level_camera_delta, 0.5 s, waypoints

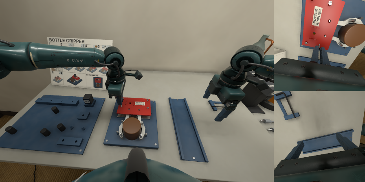R 311 343 287, 0 100 0, -9 0 -100, 110. L -76 364 334, 0 100 0, -8 0 -100, 8. Base. Head 0 42. Camera 1280, 0 67 74, 100 0 0

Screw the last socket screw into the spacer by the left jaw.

L499508501500500500492 B500500500 E499500
